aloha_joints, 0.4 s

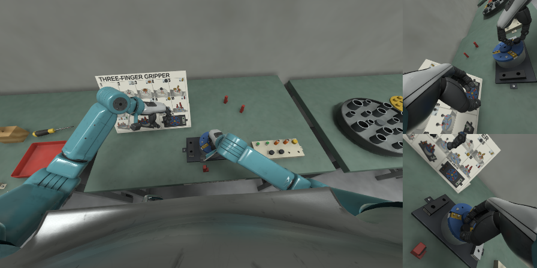R joints 15 22 -51 121 -4 -86 51, 364 -81 104, 0 0 -100, 100 9 0, 21, tips 15 28 124, 24 63 125, 6 64 124. L joints 31 29 -31 104 49 -75 -12, 466 139 172, 0 0 -100, -64 76 -1, 30, tips 15 -24 124, 24 -70 125, 6 -69 125. Torso joints 459. Base. Camera 96 -5 651, 53 -4 -85, -8 -100 0
[0.539, 0.509, -0.547, 1.816, 0.863, -1.312, -0.216, 0.32, 0.015, -0.024, 0.124, 0.024, -0.070, 0.125, 0.006, -0.069, 0.125, 0.255, 0.390, -0.896, 2.105, -0.075, -1.499, 0.882, 0.22, 0.015, 0.028, 0.124, 0.024, 0.063, 0.125, 0.006, 0.064, 0.124, 0.459, 0.000, 0.000, 0.000]

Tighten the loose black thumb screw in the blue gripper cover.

[0.538, 0.509, -0.548, 1.815, 0.862, -1.312, -0.216, 0.32, 0.015, -0.024, 0.124, 0.024, -0.070, 0.125, 0.006, -0.070, 0.125, 0.529, 0.673, -1.016, 1.998, 0.744, -1.019, 0.045, 0.26, 0.015, 0.027, 0.124, 0.024, 0.066, 0.125, 0.006, 0.066, 0.124, 0.459, 0.000, 0.000, 0.000]
